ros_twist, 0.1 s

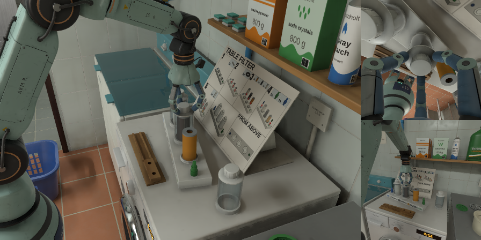R 475 97 168, 0 0 -100, 3 -100 0, 48, tips 0 -32 147, 28 16 146, -28 16 147. Base. Camera 169 -694 659, 29 79 -54, 94 -35 0

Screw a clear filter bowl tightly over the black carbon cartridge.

twist: {linear: {x: 0.000, y: 0.000, z: 0.000}, angular: {x: 0.02, y: 0.09, z: 1.99}}
gripper: {position: 0.048}
thumb: {thumb_x: 0.000, thumb_y: 0.000, thumb_z: 0.000}
index: {index_x: 0.000, index_y: 0.000, index_z: 0.000}
middle: {middle_x: 0.000, middle_y: 0.000, middle_z: 0.000}
cmd_vel: {linear: {x: 0.000, y: 0.000}, angular: {z: 0.00}}
